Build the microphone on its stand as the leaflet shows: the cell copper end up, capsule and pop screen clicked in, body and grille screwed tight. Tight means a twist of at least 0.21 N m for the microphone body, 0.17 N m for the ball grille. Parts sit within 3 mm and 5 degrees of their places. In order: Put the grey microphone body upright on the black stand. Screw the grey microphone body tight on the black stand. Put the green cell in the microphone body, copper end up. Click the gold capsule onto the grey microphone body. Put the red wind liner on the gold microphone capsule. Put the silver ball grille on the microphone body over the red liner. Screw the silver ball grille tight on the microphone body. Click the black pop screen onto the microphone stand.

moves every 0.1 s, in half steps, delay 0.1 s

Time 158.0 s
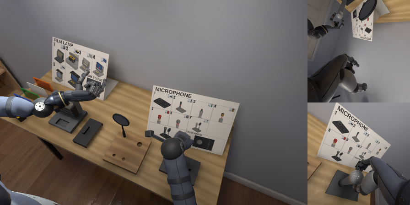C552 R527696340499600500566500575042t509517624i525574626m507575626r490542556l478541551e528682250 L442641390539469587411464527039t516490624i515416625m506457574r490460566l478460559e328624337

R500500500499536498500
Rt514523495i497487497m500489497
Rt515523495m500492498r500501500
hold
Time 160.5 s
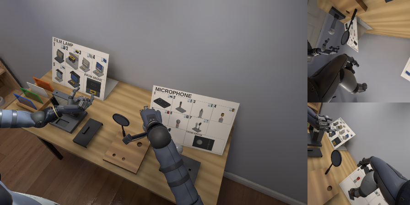C552 R490679361490596526470472591074t515503624i524591625m506591626r490541566l478539559e537672262 L420675400539469587411464527039t516490624i515416625m506457574r490460566l478460559e325631332

R440494539491444494500
R440494539481446493500
R442496540472448494500 L500500500
R445496541471450495500
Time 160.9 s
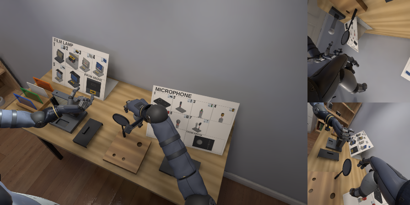C552 R478678367488598512438483576074t515503624i524591625m506591626r490541566l478539559e536664276 L420675400539469587411464527039t516490624i515416625m506457574r490460566l478460559e325631332

R444496539471450495500
R445494536472452497500
R452494529480458499500
R462496522488466500500
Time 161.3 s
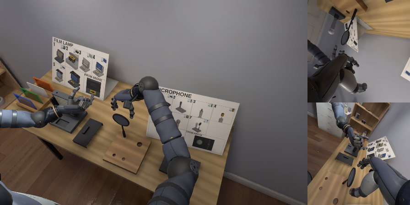C552 R466677375491599486414499550074t515503624i524591625m506591626r490541566l478539559e524650298 L420675400539469587411464527039t516490624i515416625m506457574r490460566l478460559e325631332

R480500513496480501500
R495500503e495484510
R502500499e506494501
hold
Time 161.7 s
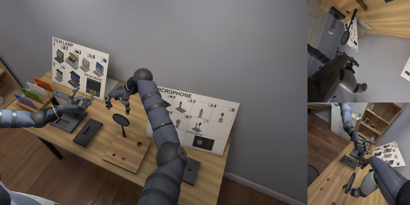C552 R462677377493598482408500539074t515503624i524591625m506591626r490541566l478539559e515643306 L420675400539469587411464527039t516490624i515416625m506457574r490460566l478460559e325631332

R500500500500500500500
Rt500498500i499502500m500496499
R500500500t500494501i496507501m499481492
Rt500489500i493511499m499459473
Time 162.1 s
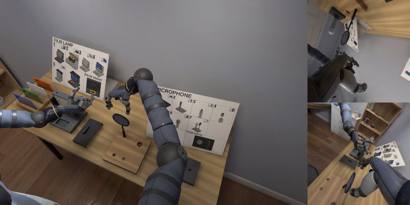C552 R462677377493598482408500539074t515500624i523595626m506583623r490541566l478539559e515643306 L420675400539469587411464527039t516490624i515416625m506457574r490460566l478460559e325631332

Rt500489499i493511498m500460459
Rt500492498m501477460
Ri498503499m501493477
hold
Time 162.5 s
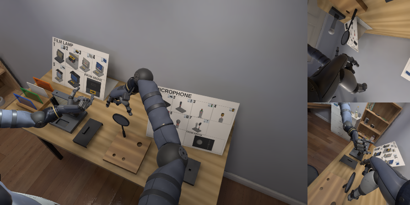C552 R463677377493598482408500539071t515489623i516606624m506544579r490541566l478539559e515643306 L420675400539469587411464527039t516490624i515416625m506457574r490460566l478460559e325631332

hold
Rm500500499
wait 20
R502518496
R506538494
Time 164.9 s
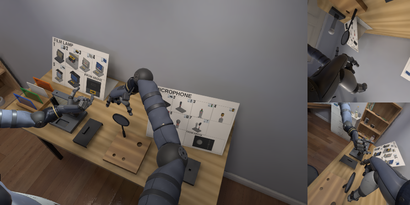C552 R462677377493598482408500539072t515488623i515606624m506544574r490541566l478539559e515643306 L420675400539469587411464527039t516490624i515416625m506457574r490460566l478460559e325631332

R506548494
R504550495
R503552498
R502552499
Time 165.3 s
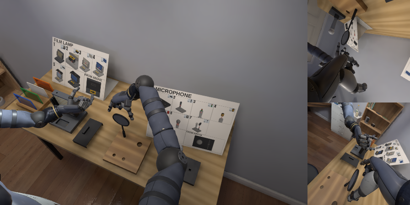C552 R463686376493598482408500539072t515488623i515606624m506544574r490541566l478539559e515647304 L420675400539469587411464527039t516490624i515416625m506457574r490460566l478460559e325631332

R500542500
R501532497
R502518499
R500506500
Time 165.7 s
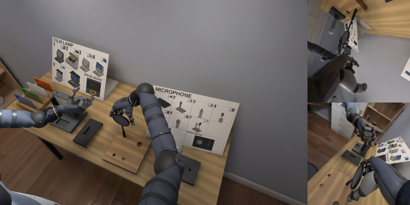C552 R464696376492598482408500539072t515488623i515606624m506544574r490541566l478539559e513651303 L420675400539469587411464527039t516490624i515416625m506457574r490460566l478460559e325631332

hold
hold
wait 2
R502498499
hold
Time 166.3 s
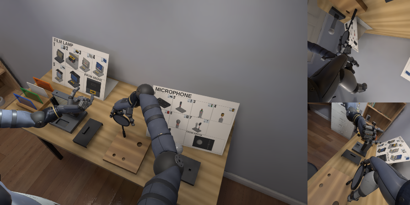C552 R464696376493598482408500539072t515488623i515606624m506544574r490541566l478539559e513651302 L420675400539469587411464527039t516490624i515416625m506457574r490460566l478460559e325631332

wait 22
R501500497
R502500496
hold
hold
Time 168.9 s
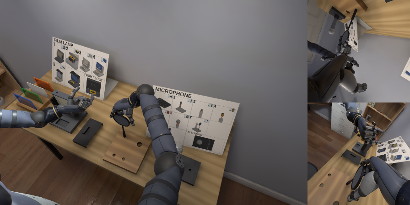C552 R464696375493598482408500539072t515488623i515606624m506544574r490541566l478539559e514651302 L420675400539469587411464527039t516490624i515416625m506457574r490460566l478460559e325631332

hold
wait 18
R500500500502498499500t501511502i500495502
hold
Rt500509501
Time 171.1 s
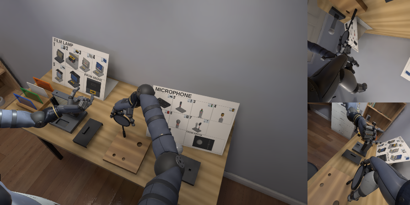C552 R464696375493598483408500538065t515494624i515603625m506544574r490541566l478539559e514651302 L420675400539469587411464527039t516490624i515416625m506457574r490460566l478460559e325631332

Rt500505500i500494500
Rt500502500i500499500
Rt500508501i500493502m500500499r500500499
Rt500517501i500485503m500500497r500500497l501500497
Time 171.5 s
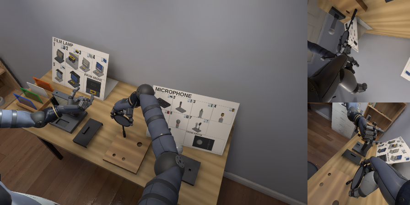C552 R464696375493598483408500538058t515498624i515600625m506544574r490541566l478539559e514651302 L420675400539469587411464527039t516490624i515416625m506457574r490460566l478460559e325631332

Rt500523500i500476503
Rt501523500m500500497r500500497
Rt501524500i500477502m500500497r500500497l501501498
R502500499m500500497l501501498
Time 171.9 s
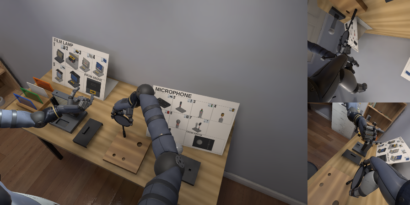C552 R464696375493598483408500538056t515500625i515598626m506544571r490540563l479539557e514651302 L420675400539469587411464527039t516490624i515416625m506457574r490460566l478460559e325631332

Ri501478502m500500497r500500497l500500498
R502498499m500500497l500500498
R500488500m500500497r500501497l500500498
R500474500500502500500
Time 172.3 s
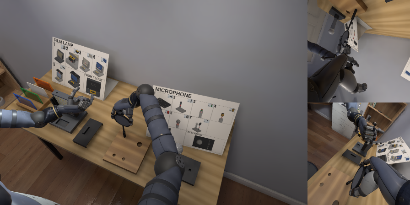C552 R464696375493598483408500538055t515500625i516598626m506544567r490540560l479540554e514651302 L420675400539469587411464527039t516490624i515416625m506457574r490460566l478460559e325631332

R500462500t501518498i500487498m500500497r500501498l500501498
R503452498501504502500t501517497i500489497
R526444485507518503500t501533492i501475492m500500497r500501499
R554440472517532503500i500480494m500501498l500501499
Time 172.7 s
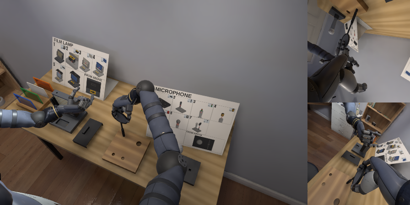C552 R465687375493598483409500541019t517524624i517571626m506544564r490541557l478541552e520650300 L420675400539469587411464527039t516490624i515416625m506457574r490460566l478460559e325631332

R579450456526540507500t500516496i500486496r499501499e606538407
R592458447535542510500t501510498i500489497r499501499
R597464444537542509500t502506499
R595468445534544509500i501488496
